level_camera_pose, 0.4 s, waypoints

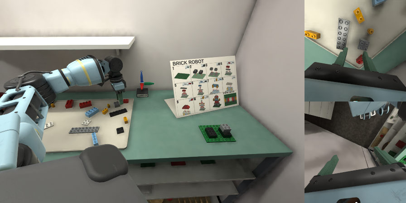R 307 98 -231, 0 100 0, -66 0 75, 110. L -188 370 563, 0 100 -1, -49 0 87, 46. Base. Head 48 34. Camera 424, 0 56 83, 100 0 0
R577524192500600500434500575110 L453592391500600499451500587046 B500500500 E500500

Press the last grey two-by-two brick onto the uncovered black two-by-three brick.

L445594394499600500451500587046
